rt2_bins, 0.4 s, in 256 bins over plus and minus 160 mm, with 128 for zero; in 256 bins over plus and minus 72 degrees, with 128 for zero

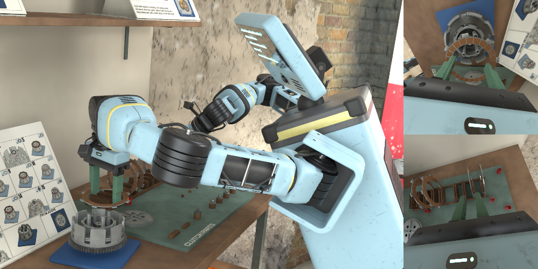R 559 -163 141, 70 -5 -71, -9 -100 -1, 21. L 531 316 145, 1 -7 -100, 95 -30 3, 66. Base. Camera -59 1377 602, 31 -92 -24, -94 -34 9

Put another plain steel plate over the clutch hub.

0 142 126 115 128 129 128 206 127 146 107 134 129 132 89 128 128 128
